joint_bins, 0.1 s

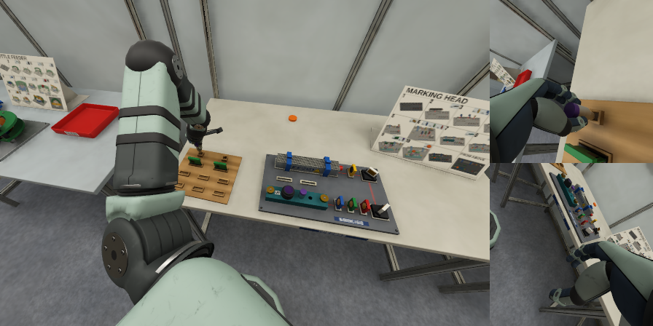R joints 149 36 -66 97 -69 -42 -80, 322 -484 183, 0 0 -100, 57 82 0, 51, tips 12 8 104, 20 71 105, 5 71 105, -8 34 56. L joints 135 34 -21 103 26 9 31, 402 568 76, 0 0 -100, -25 -97 0, 18, tips 13 -23 104, 20 -53 105, 5 -54 106, -8 -34 49. Torso joints 778. Base. Head 40 52. Camera 112 49 655, 47 40 -78, 64 -76 0

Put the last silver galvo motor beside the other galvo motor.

128 128 128 128 128 128 128 162 128 128 128 128 128 128 128 128 128 128 128 128 128 128 128 128 128 128 128 10 128 128 128 128 128 128 128 128 128 128 128 128 128 128 128 128 128 128
